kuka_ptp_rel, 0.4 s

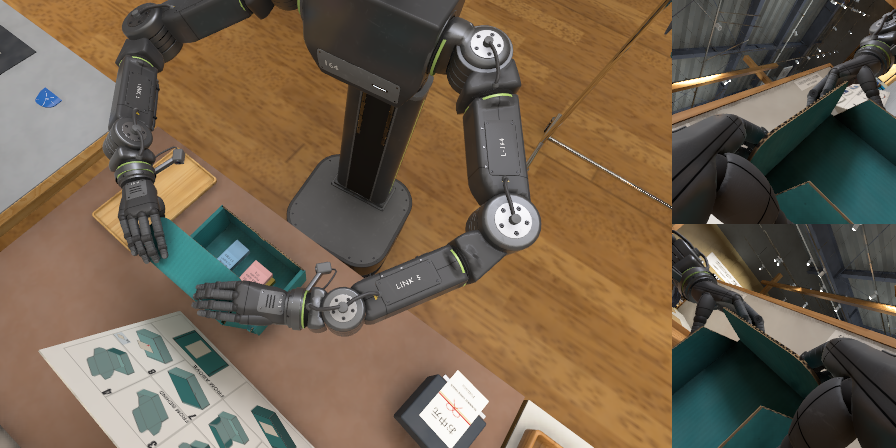R joints 56 51 -59 95 -61 16 129, 618 -116 206, 46 56 -69, 43 53 73, 81, tips 13 -9 103, 17 89 104, 3 89 105, -10 91 102, -23 87 86. L joints 77 37 -86 75 -10 27 87, 642 36 207, 30 -66 -69, -28 63 -73, 81, tips 12 8 104, 18 -89 104, 3 -90 105, -11 -90 102, -23 -88 86. Torso joints 696. Base. Camera 709 240 861, -39 -16 -91, -50 87 6

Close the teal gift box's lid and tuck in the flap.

R: PTP_REL {A1 0.07, A2 0.03, A3 -0.12, A4 0.01, A5 0.12, A6 -0.06, A7 -0.07}
R: GRIP(70.7)
R: SET_index({index_x 0.9, index_y 1.0, index_z -0.3})
L: SET_thumb({thumb_x 0.5, thumb_y 2.4, thumb_z -1.1})
